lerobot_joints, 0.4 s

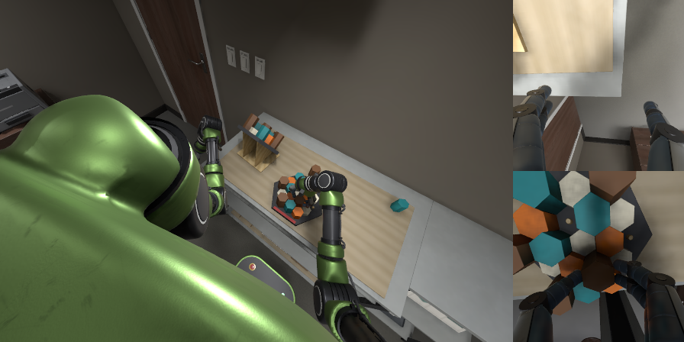R joints -32 14 97 32 -89 128, 469 91 107, -1 -3 -100, 0 -100 3, 42, tips 0 -30 145, 12 29 147, -12 29 147. L joints 45 17 89 -37 -114 -64, 390 622 87, 15 19 -97, -98 18 -11, 126, tips 0 75 145, 12 -74 147, -12 -74 147. Torso joints 717. Base. Camera 89 46 849, 43 34 -84, 62 -78 0
{"right_j1.pos": -32.2, "right_j2.pos": 14.0, "right_j3.pos": 97.3, "right_j4.pos": 32.1, "right_j5.pos": -88.8, "right_j6.pos": 128.5, "right_grip.pos": 33, "right_thumb_x.pos": 0.0, "right_thumb_y.pos": -30.1, "right_thumb_z.pos": 145.0, "right_index_x.pos": 11.5, "right_index_y.pos": 28.8, "right_index_z.pos": 146.8, "right_middle_x.pos": -11.5, "right_middle_y.pos": 28.8, "right_middle_z.pos": 146.6, "left_j1.pos": 45.1, "left_j2.pos": 17.4, "left_j3.pos": 89.2, "left_j4.pos": -36.8, "left_j5.pos": -113.9, "left_j6.pos": -63.6, "left_grip.pos": 100, "left_thumb_x.pos": 0.0, "left_thumb_y.pos": 75.2, "left_thumb_z.pos": 145.4, "left_index_x.pos": 11.5, "left_index_y.pos": -74.1, "left_index_z.pos": 146.5, "left_middle_x.pos": -11.5, "left_middle_y.pos": -74.1, "left_middle_z.pos": 146.5, "t1.pos": 716.6, "forward.pos": 0.0, "left.pos": 0.0, "turn_left.pos": 0.0}

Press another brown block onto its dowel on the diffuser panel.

{"right_j1.pos": -25.6, "right_j2.pos": 15.7, "right_j3.pos": 101.5, "right_j4.pos": 31.8, "right_j5.pos": -93.0, "right_j6.pos": 131.4, "right_grip.pos": 44, "right_thumb_x.pos": 0.0, "right_thumb_y.pos": -36.6, "right_thumb_z.pos": 144.9, "right_index_x.pos": 11.5, "right_index_y.pos": 36.2, "right_index_z.pos": 146.8, "right_middle_x.pos": -11.5, "right_middle_y.pos": 36.2, "right_middle_z.pos": 146.5, "left_j1.pos": 45.1, "left_j2.pos": 17.3, "left_j3.pos": 89.3, "left_j4.pos": -36.8, "left_j5.pos": -114.0, "left_j6.pos": -63.6, "left_grip.pos": 100, "left_thumb_x.pos": 0.0, "left_thumb_y.pos": 75.2, "left_thumb_z.pos": 145.4, "left_index_x.pos": 11.5, "left_index_y.pos": -74.1, "left_index_z.pos": 146.5, "left_middle_x.pos": -11.5, "left_middle_y.pos": -74.1, "left_middle_z.pos": 146.5, "t1.pos": 716.8, "forward.pos": 0.0, "left.pos": -0.1, "turn_left.pos": 0.0}
